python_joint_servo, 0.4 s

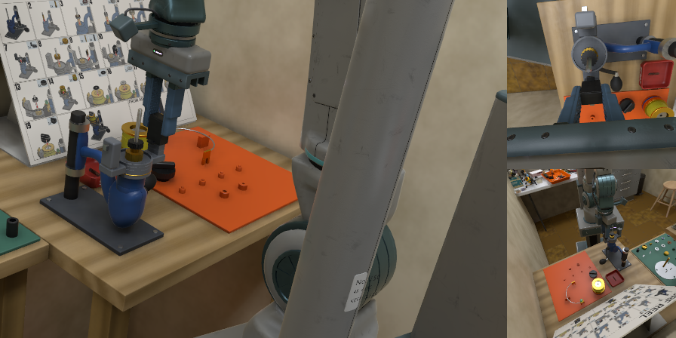R joints -19 4 -20 119 2 57 -109, 436 1 175, 0 0 -100, 95 30 0, 26. Torso joints 380. Camera -370 492 564, 69 -59 -42, -56 -80 19
arm.servo_j([-0.330, 0.070, -0.345, 2.080, 0.033, 0.999, -1.907])
arm.gripper.move(0.026)
torso.move(0.380)

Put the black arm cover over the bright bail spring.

arm.servo_j([-0.331, 0.074, -0.343, 2.087, 0.029, 0.982, -1.901])
arm.gripper.move(0.000)
